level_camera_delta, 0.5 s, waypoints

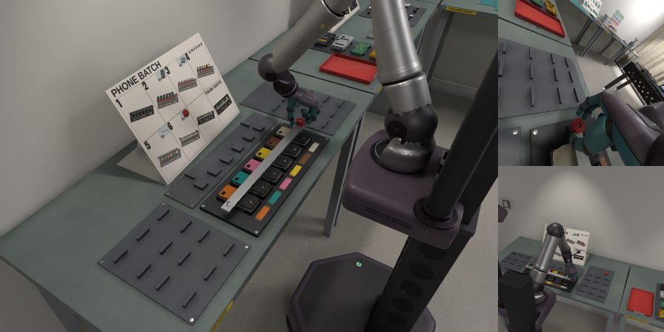R 170 693 998, 1 100 -1, 96 0 28, 38, tips 15 20 124, 24 74 125, 6 73 125, -10 40 66, -21 39 60. Camera 737, 0 67 75, 100 0 0

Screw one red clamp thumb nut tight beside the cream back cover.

R500500500500500500482t500509500i500490500m500490500r500500500l500500500
